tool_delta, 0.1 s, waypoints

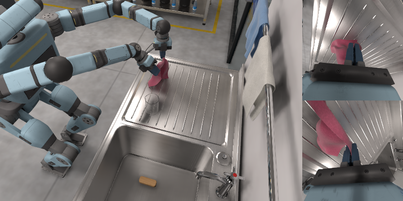R 31 808 885, 67 74 -11, 55 -59 -59, 2. L 69 815 1037, 1 99 -11, 99 1 12, 2. Camera 1831, 0 76 65, 100 0 0

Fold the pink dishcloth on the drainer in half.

R499503498499501501498 L503501500499501499498
